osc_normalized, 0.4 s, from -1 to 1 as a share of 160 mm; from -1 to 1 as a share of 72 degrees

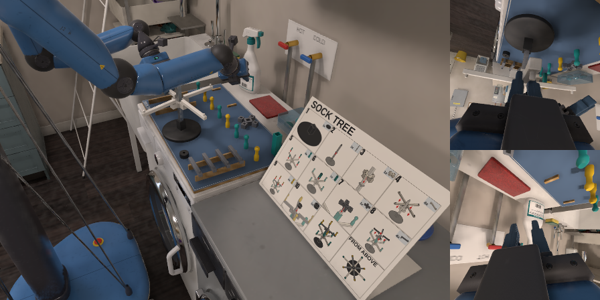R 722 -7 1020, 60 49 -64, -77 58 -27, 26. L 467 52 1007, 17 -68 -71, 97 24 0, 11. Base. Camera 174 -983 1570, 35 71 -62, 90 -44 0

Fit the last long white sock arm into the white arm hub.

[0.000, 0.000, 0.000, 0.000, 0.000, 0.000, 0.45, -0.002, 0.004, -0.026, -0.007, -0.002, -0.001, 1.00, 0.000, 0.000, 0.000]
